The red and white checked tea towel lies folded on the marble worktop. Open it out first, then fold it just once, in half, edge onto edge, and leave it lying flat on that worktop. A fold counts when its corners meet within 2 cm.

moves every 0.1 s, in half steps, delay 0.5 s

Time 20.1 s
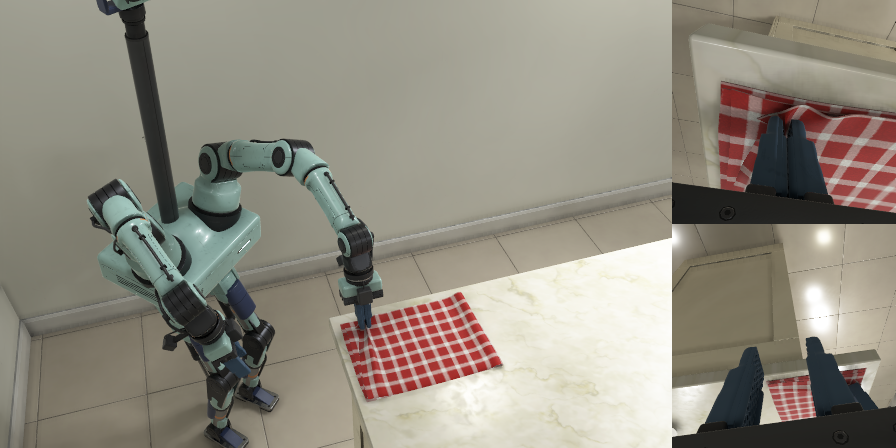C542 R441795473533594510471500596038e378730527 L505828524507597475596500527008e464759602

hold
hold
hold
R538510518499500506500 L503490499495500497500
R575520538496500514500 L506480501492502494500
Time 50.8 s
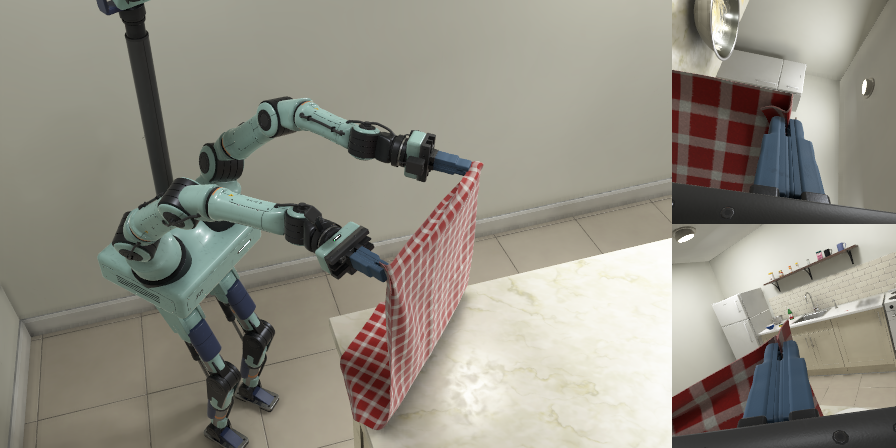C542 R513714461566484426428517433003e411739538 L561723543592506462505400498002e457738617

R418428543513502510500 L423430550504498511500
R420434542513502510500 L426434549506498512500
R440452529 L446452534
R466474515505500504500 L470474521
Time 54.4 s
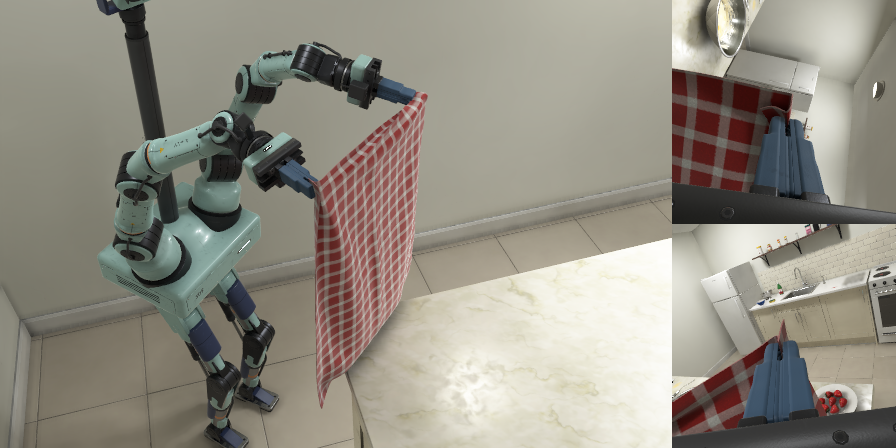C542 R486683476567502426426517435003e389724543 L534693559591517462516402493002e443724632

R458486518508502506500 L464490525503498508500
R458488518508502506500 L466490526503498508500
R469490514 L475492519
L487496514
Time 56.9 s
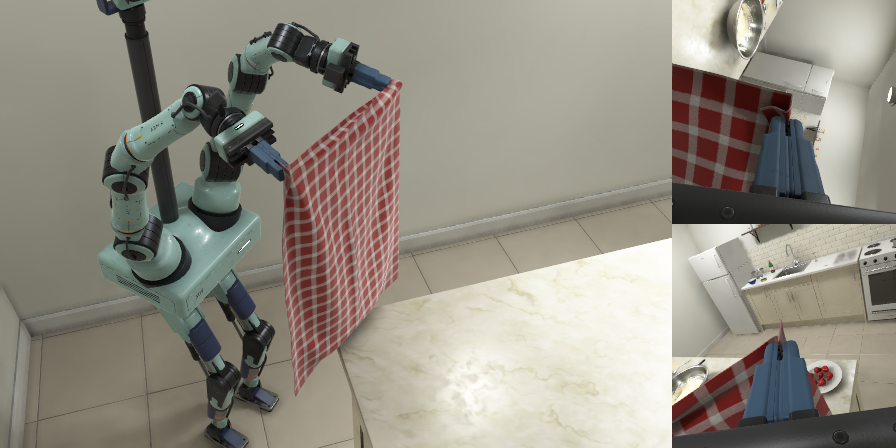C542 R473679484566514426425517436003e382721546 L521689567589526463524403491002e438720639

R549508468485502489500 L554510475496498489500
R548512470487502490500 L551512476496498489500
R545514470487502490500 L551516478496498489500
R545518470489502490500 L551518478496498489500
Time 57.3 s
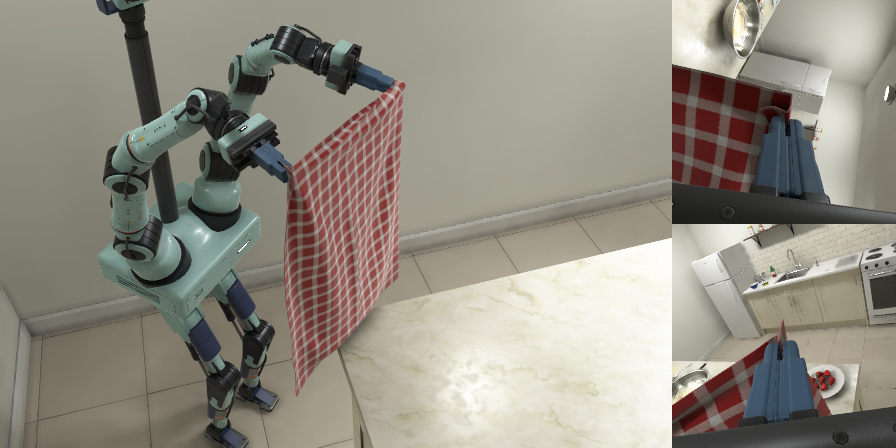C542 R476680482566511426425517436003e383721545 L524689565590524463522403491002e439721638

R543520470491500491500 L551524478498498490500
R542524471493500492500 L548524478497498492500
R541526471493502492500 L546528478497498492500
R539526474494502493500 L543526479497498492500
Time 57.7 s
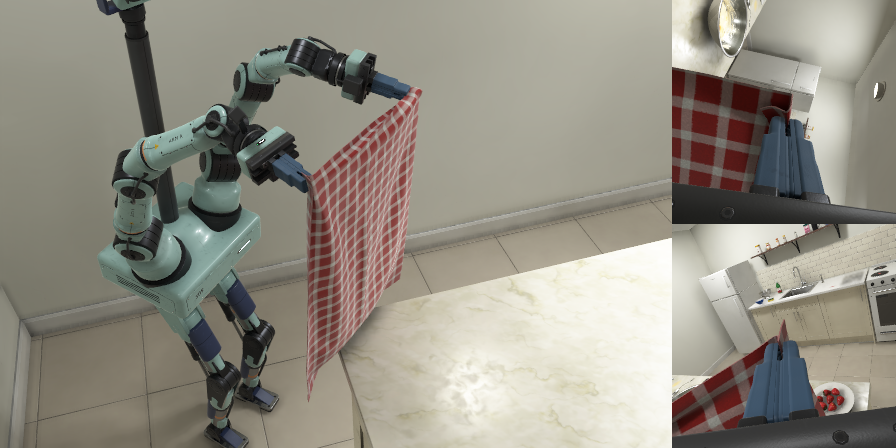C542 R484681477566502425426517435003e387723544 L532691560591518462516402493002e442723633

R527520480495502496500 L534520485
R515510487
hold
hold
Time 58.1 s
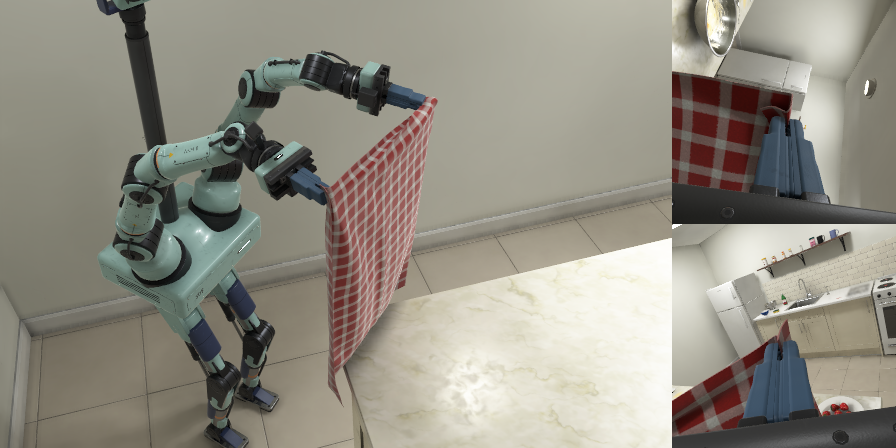C542 R491685473567495426427517434003e392726543 L539695556592512462511401495002e445726629

hold
hold
hold
hold
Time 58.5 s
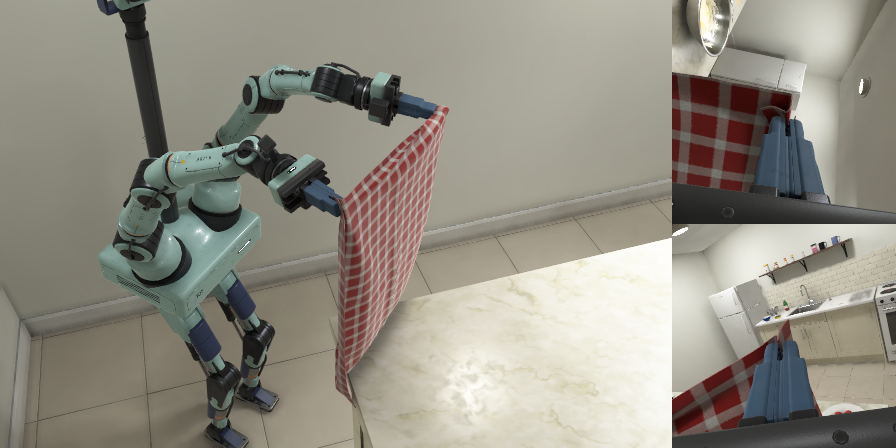C542 R496688470566492425427517434003e397728542 L544698553592510462509400496002e448728626

hold
hold
hold
hold
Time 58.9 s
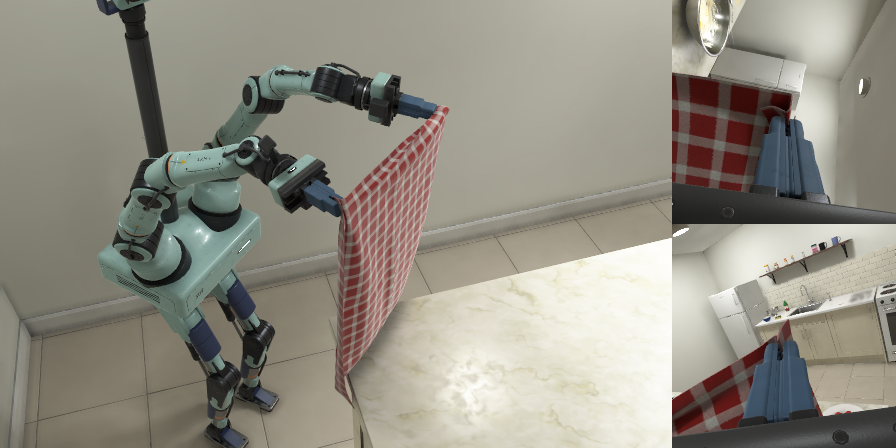C542 R496688470566492426427517433003e397728542 L544698553592509462509400496002e448728626

hold
hold
hold
hold
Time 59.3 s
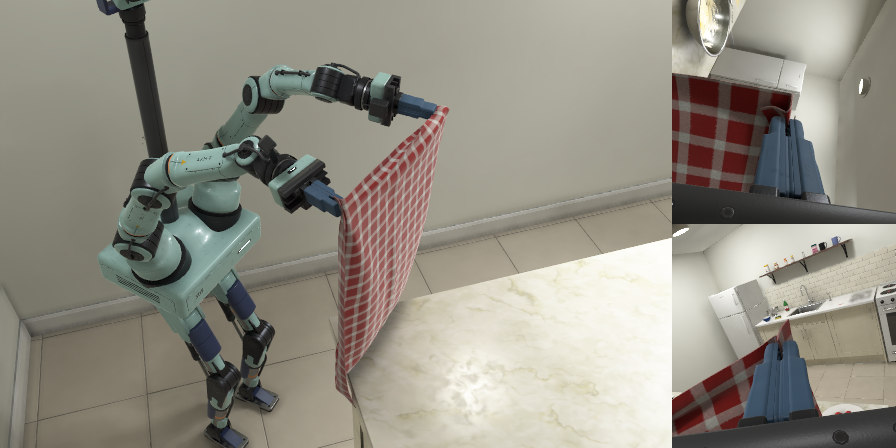C542 R496688470566492426427517433003e397728542 L544698553592509462509400496002e448728626

hold
R524530483495502496500 L528532489497498496500
R549560468493502492500 L555564473496498494500
R572592455491502491500 L576594461497498492500e537536473
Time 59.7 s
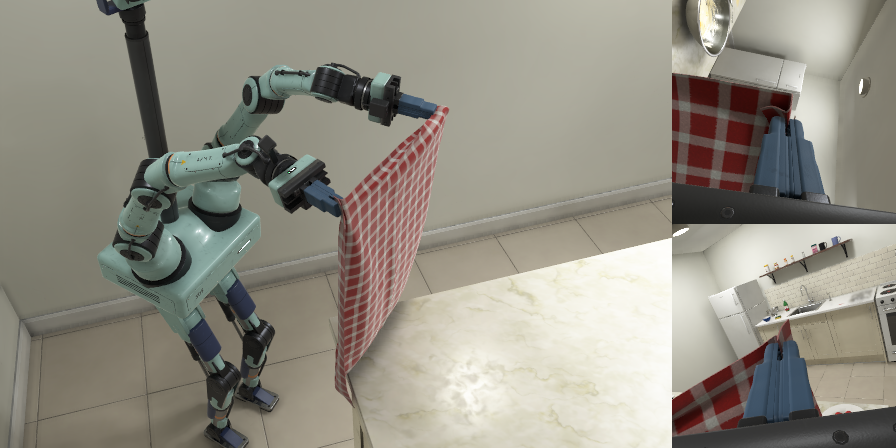C542 R496688470566492426427517433003e397728542 L544698553592509462509400496002e448728626

R581604450491500491500 L585604456498498490500
R578610453492500494500 L580610458498500490500
R569612457492500494500 L574614462496500489500
R564616459 L568618464
R563620461 L567622466497498492500
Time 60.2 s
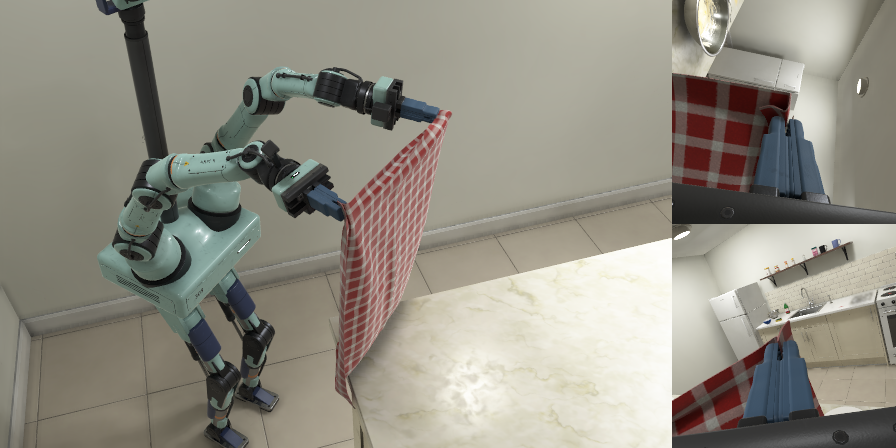C542 R499691469566489425427517433003e399729541 L547701552592508462507400498002e449729625

R560624462 L564624468497498492500
R554626466 L558628470497498492500
R548628470505502503500 L552630474497498492500
R542630473508502506500 L546632478
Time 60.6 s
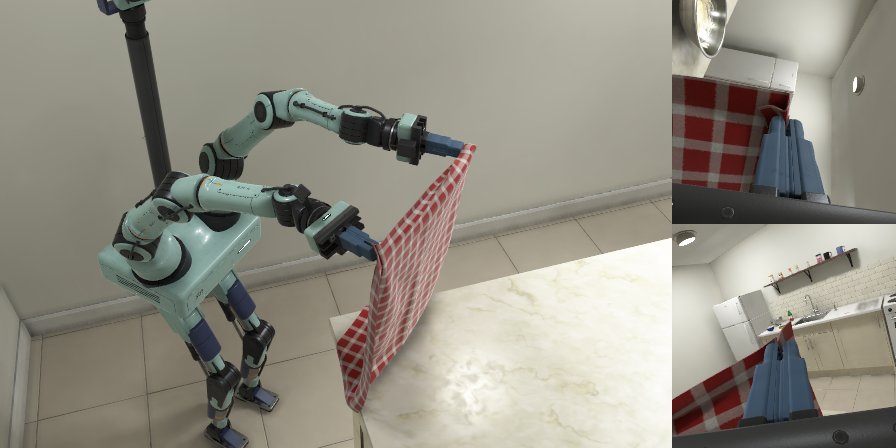C542 R512708461565483426428517432003e409737539 L559718544592502462502400499002e455736619

R535630477511502510500 L540630481
R527628480513500510500 L532628484499500502500
R518624484516500512500 L523624489503500508500
R510622489519500516500e507526486 L516618494506500516500
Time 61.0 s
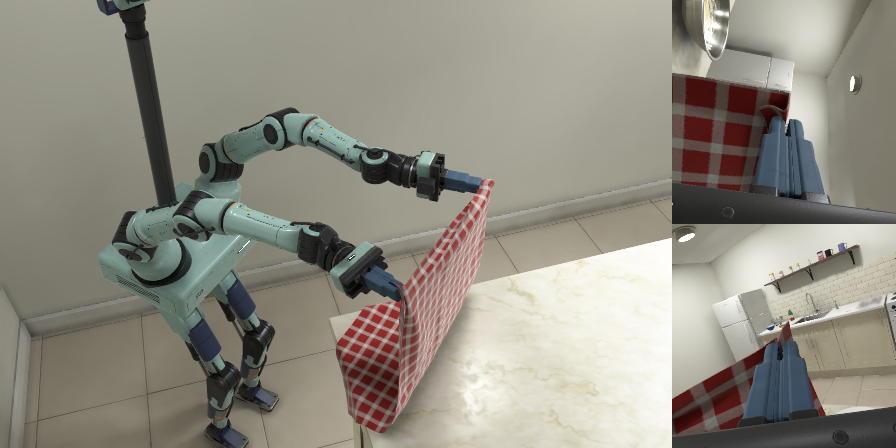C542 R522728456565482427428517432003e419748536 L570738538592498462498400501002e460746611

R497616496526502524500e494502488 L505608503511498528500
R484608506535502530500e484482492 L496598509516498541500e506500507
R469592514537502533500 L481582517519498549500e506482520
R457580521537500533500 L468568525521498554500
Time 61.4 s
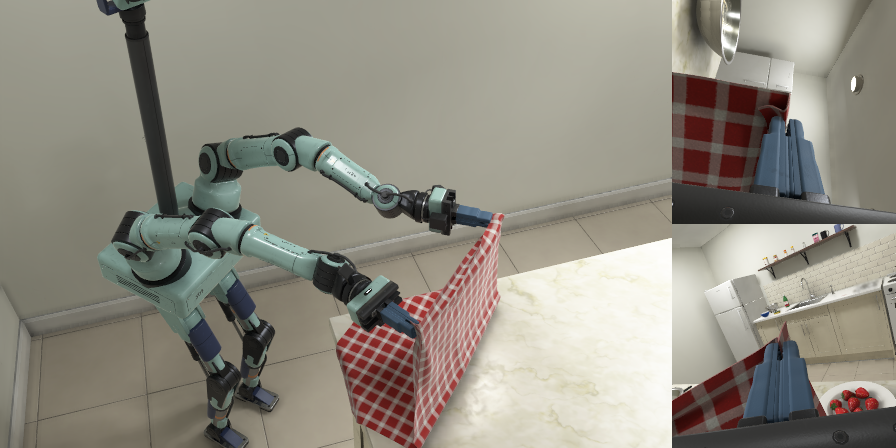C542 R528749452566488426428517433003e425759533 L576759535592496462496400501002e465757606

R444574529536500532500 L455562530524500556500
R435570533534500532500 L446558534525500559500
R430570535534502532500 L439558535526500561500
R430566535531502528500 L436556536524502560500
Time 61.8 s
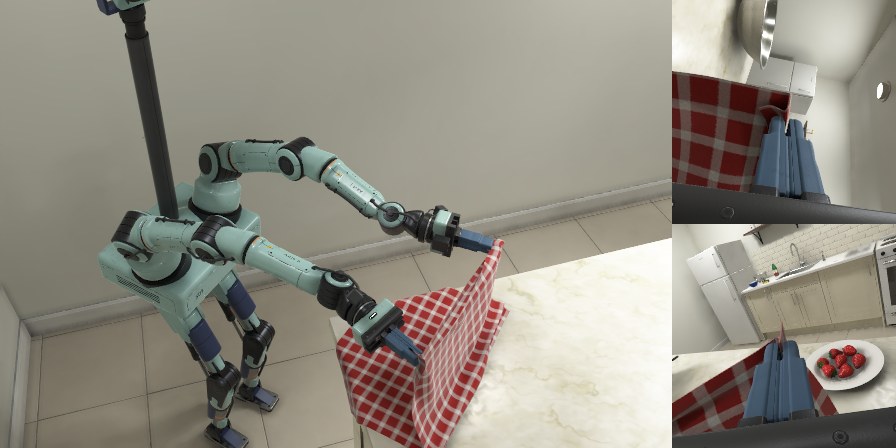C542 R529768451566506425426517436003e425761532 L578777534592509462509400497002e467762605

R445550527523502522500 L451542528519502544500
L472526518
L489512508506500512500
hold
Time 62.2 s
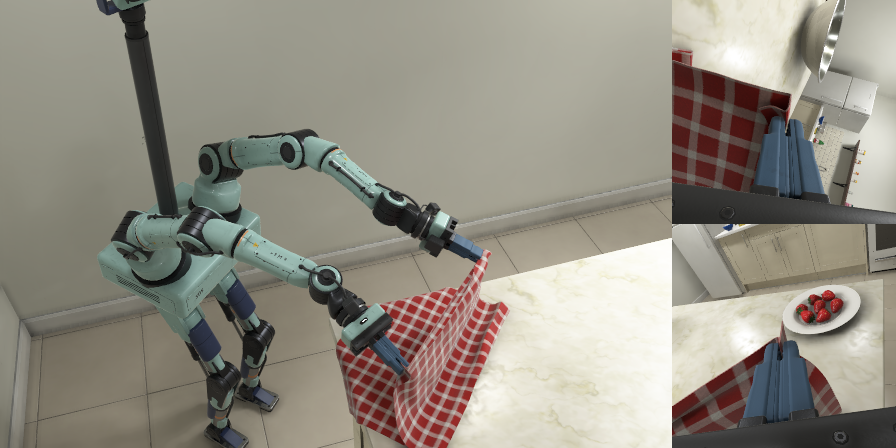C542 R522781456563532429423517438003e418752530 L572787538585540466537408485002e469758610

hold
hold
hold
L501500503
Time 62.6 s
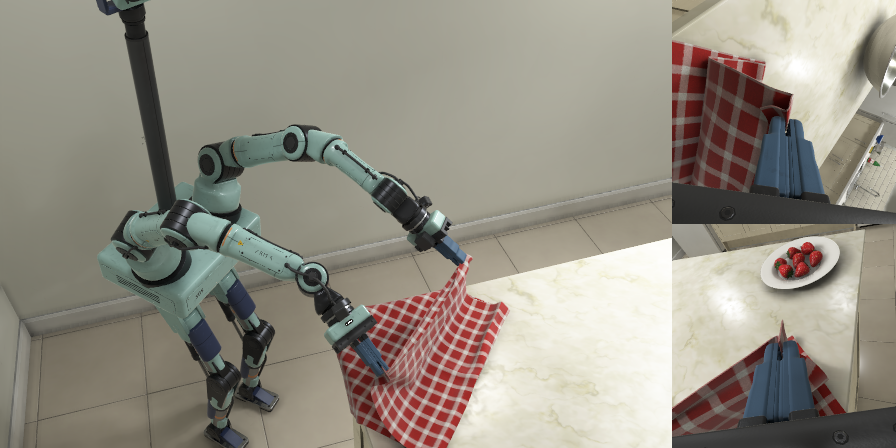C542 R513789461558549435421515441003e412747529 L563794542571564471559423476002e471757614

hold
hold
hold
hold
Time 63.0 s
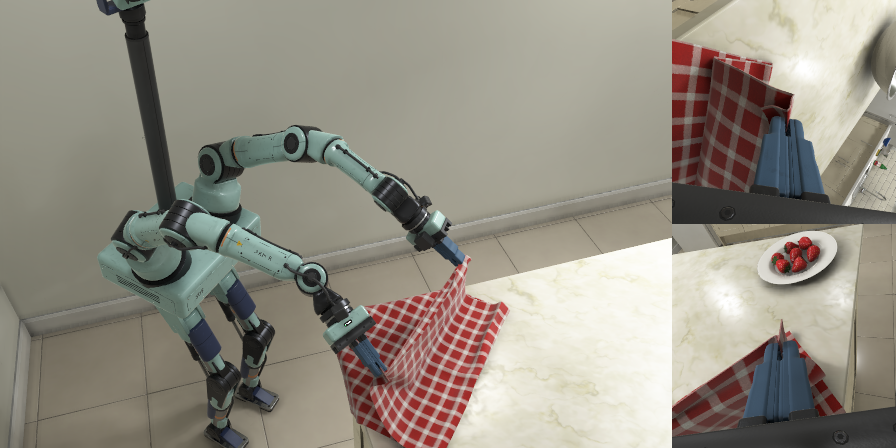C542 R513790461557550435421515441003e411747529 L563795542570566471561425475002e471757614

hold
hold
hold
hold
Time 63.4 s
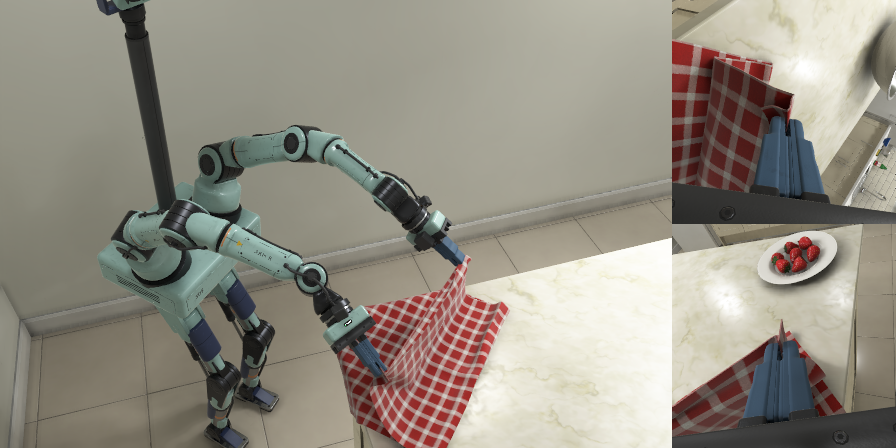C542 R513790461557550435421515441003e411747529 L563794542570566471561425475002e471757614

R472516522 L479514525507502517500
R445536545 L457528548515504534500
R424554561497502496500e451438528 L438544566522508548500
R415566562494502495500 L428554568524508551500
R417576554489502490500 L425566560526510552500
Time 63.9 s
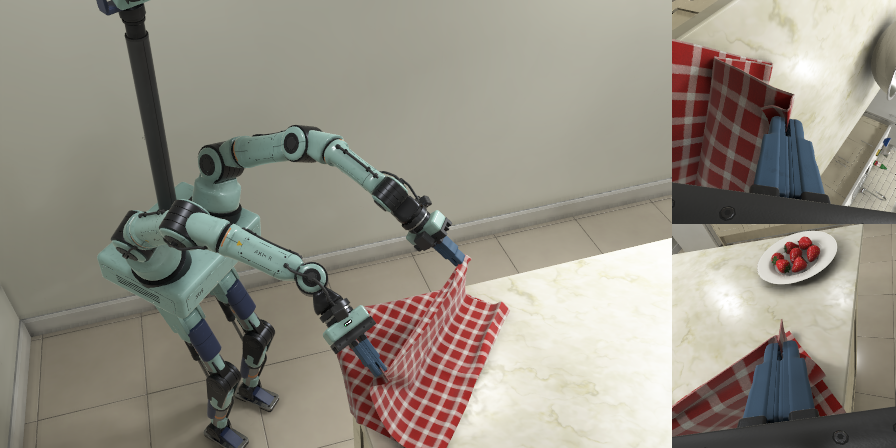C542 R513790461558550435421515441003e411747529 L563794542570566471561425475002e471757614

R420580546485502486500 L426576553526508552500
R423584541477502478500 L425584551526508552500
R425582542468500469500 L425586551527508550500
R438570537468500469500 L437572543522508542500
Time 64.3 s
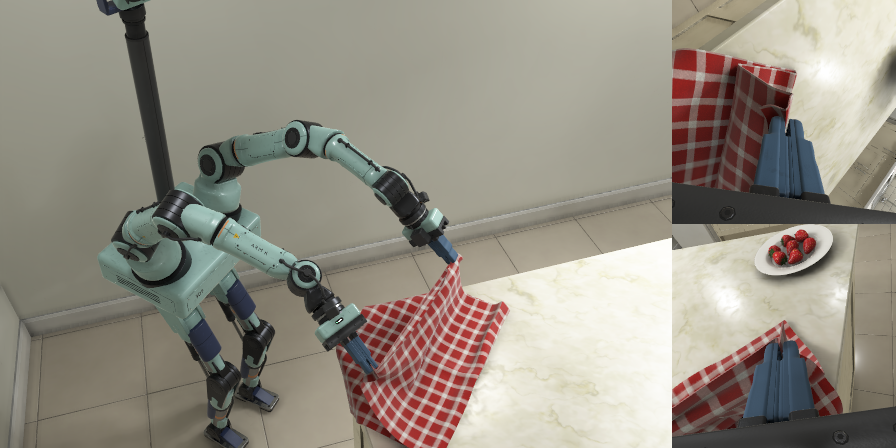C542 R507794466558549435421515441003e407740532 L558798548559576474570435470002e472755617

R456548528474498472500 L456552532517506530500
R470530517479500479500e535536488 L472534522513504519500
R476528513482500482500e548528510 L479524517509502513500
R477530511484502483500e579522553 L480524515509502513500
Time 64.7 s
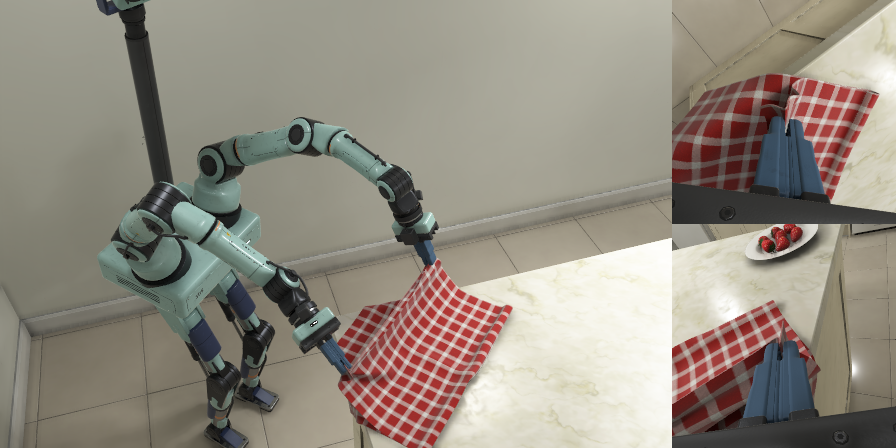C542 R493807475560540431421515440003e401737531 L546809556534593483583462459002e474757620

R477524511478502481500e602532579 L479524517509502513500
R472522513469502472500e607560569 L475528519510502516500
R465522517461502466500e603592545 L470528521510502516500
R460528519456502461500e598622531 L467528522511502519500
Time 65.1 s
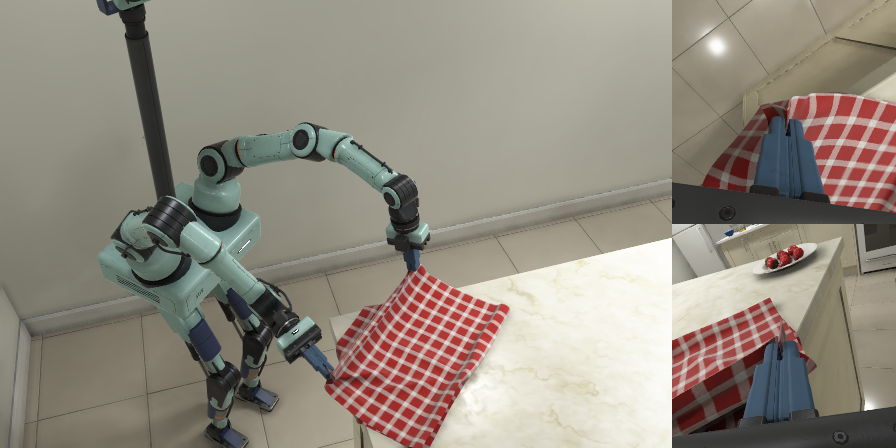C542 R485816480565519427424517437003e405743526 L537819562515599491586483453002e476761620

R465526519461500466500e580618527 L472522518509502513500
R476516513474500476500e552582520 L482514514506502510500
R488508507e524542509
hold
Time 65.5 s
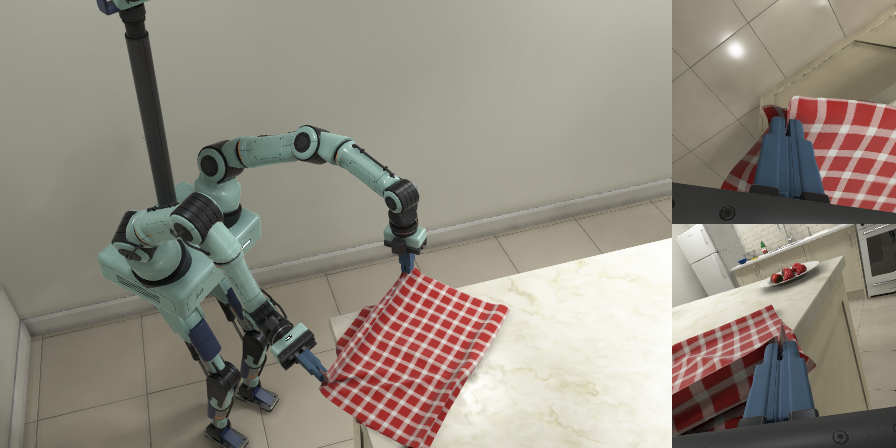C542 R482820482566504425426518435003e419748535 L534822564507600495587491451002e476762619

R496502498498502499500
hold
hold
L501500503
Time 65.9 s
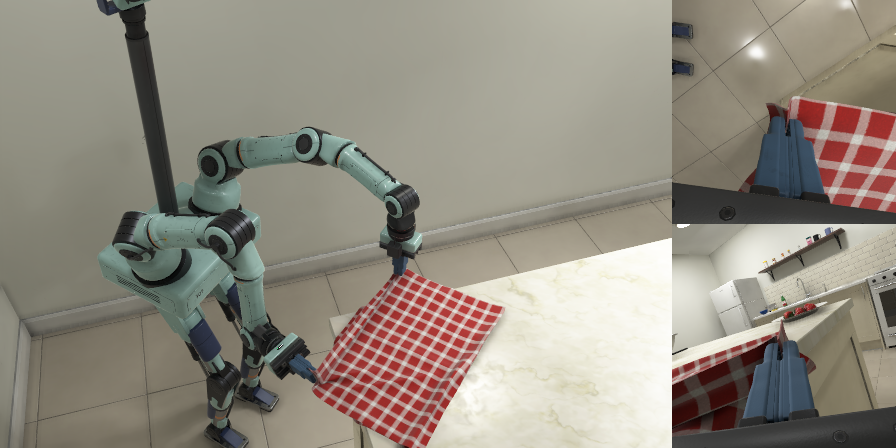C542 R476825485565476428429517431003e432765540 L529826566499600500586501450002e477763620

R499502497
hold
hold
hold
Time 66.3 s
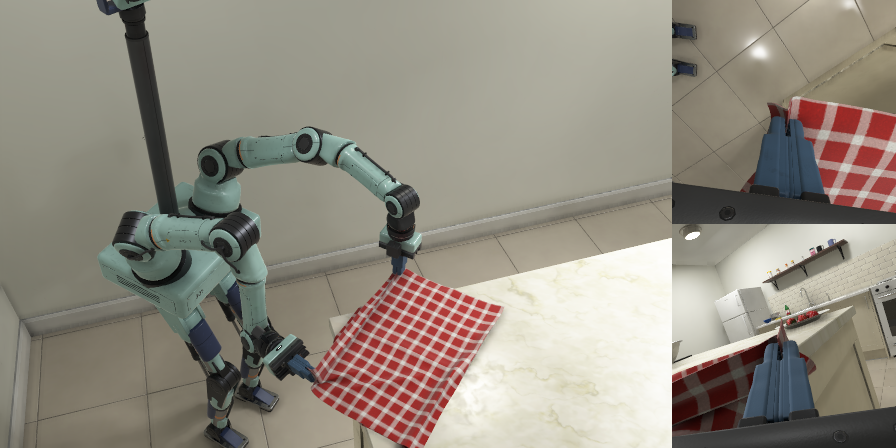C542 R476825486564472428430517431003e433767541 L529826566498600500586502449002e477763620

hold
hold
hold
hold
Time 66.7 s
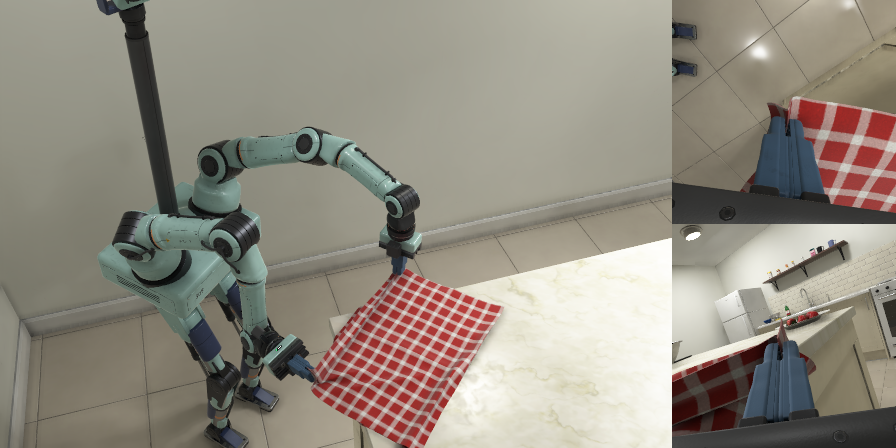C542 R476825486564472428430517431003e433767541 L529826566498600500586502449002e477764620

R525466481509502509500e484450515 L526468488494496484500
R550432464519502516500 L551436471484494468500
R572398452525502521500 L572406457478492454500
R578392448528502524500 L579398456476492449500
R582390448526500524500 L582396453475490446500
R582388448523500522500 L582394453473490445500
R584386449520500518500 L583394455474490443500
R584384449517500515500 L583392455475490441500
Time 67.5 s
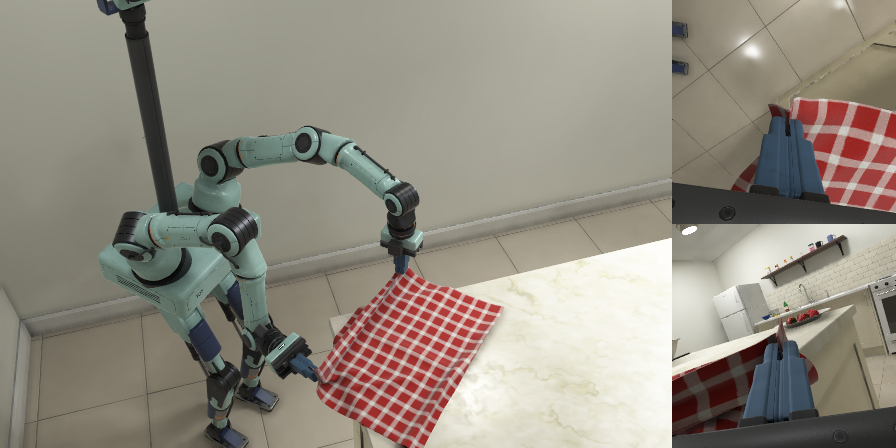C542 R479821484565476427429517431003e432762542 L532823565504600497587495451002e476762620

R584384449515500511500 L582394457473490441500
R584386449511500510500 L582396457474492439500
R583388451 L582400459474492439500
R581388450505502504500 L579404460475494437500
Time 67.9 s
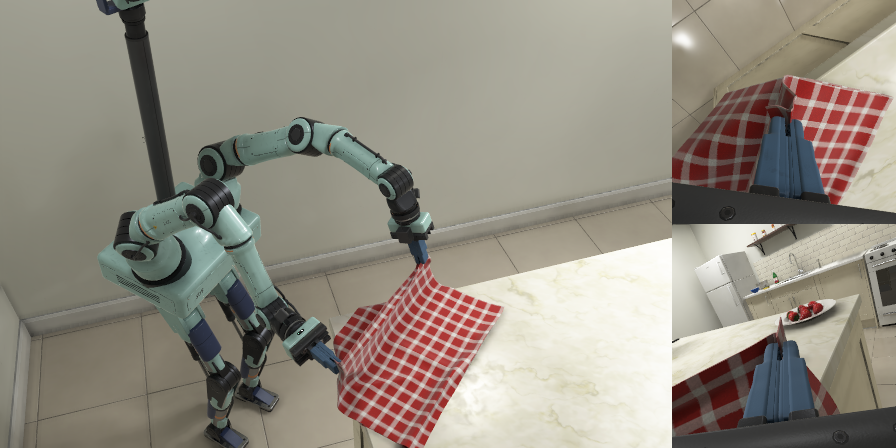C542 R492803475566495425427517434003e420744544 L544806557532593484583464458002e473756620

R578390453500502500500 L574408462475494437500e491502482
R572392455494500495500 L569412466475496437500e491508476
R567396461486500487500 L563418470475498437500e490510471
R559410464480500482500 L557428474476498438500e488518461
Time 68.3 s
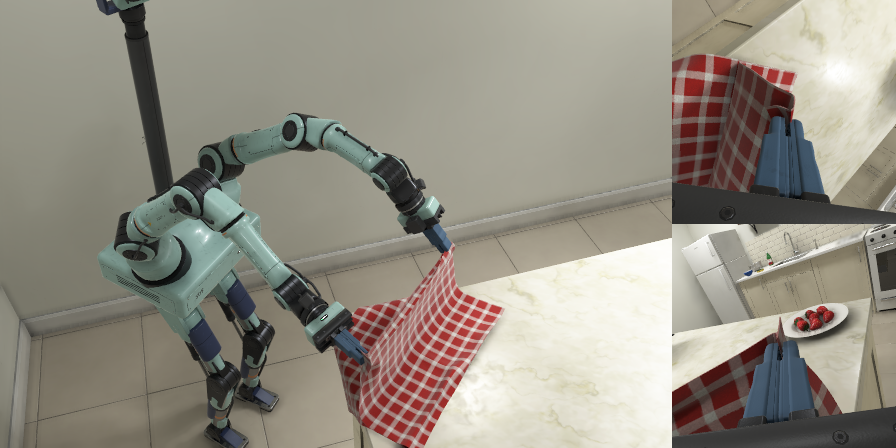C542 R506785467566506425426518436003e416739546 L557789549560575473569434470002e470752619

R548452470483500485500 L547466476479498446500e494530457
R540502472 L539510479486500456500
R526546479501502503500 L527546484491500476500
R509568486514502513500 L515564492500500496500
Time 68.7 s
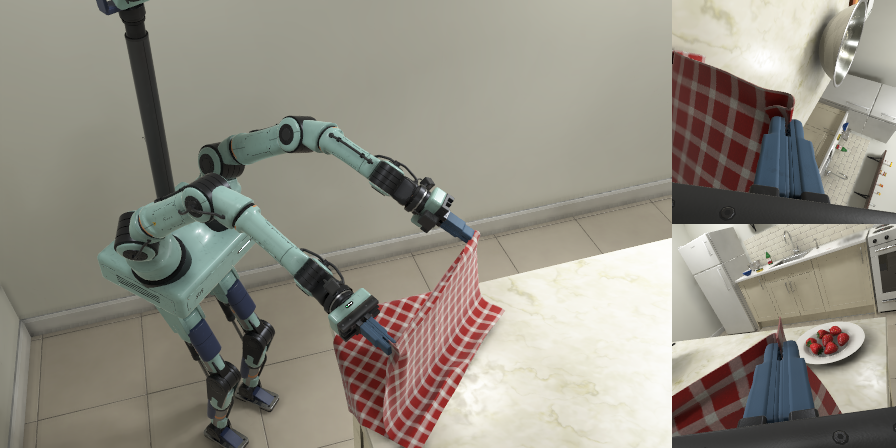C542 R519767460566507425425517436003e422744547 L569774542582546466543411483002e468752616

R494574495524502520500 L504568502506498512500
R480566504528500524500 L492558512510498525500e507500512
R473556509530500525500 L483548516513498533500
R464550514529500527500 L474538521515498538500
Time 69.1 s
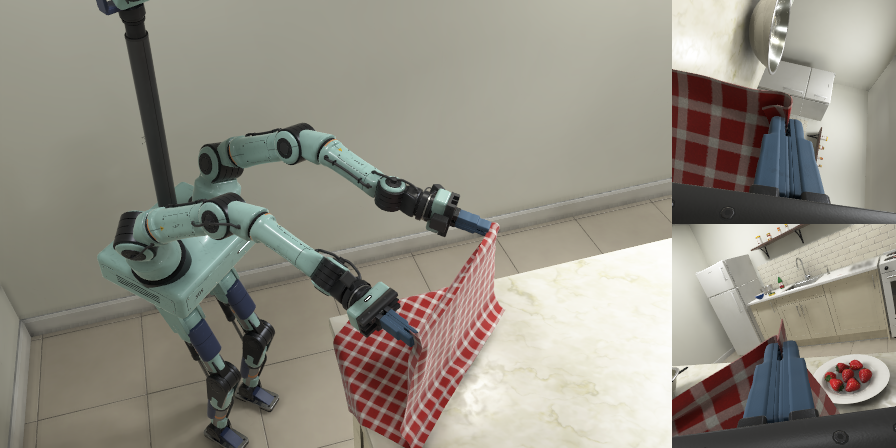C542 R528757455566496425427518434003e430756544 L577767538592514463513401495002e467755610

R451552523531500528500 L462540528520500547500
R437558534531500528500 L447546537523500553500
R425562542528500524500 L435550544525502559500
R419564545525500523500 L425552546526504561500
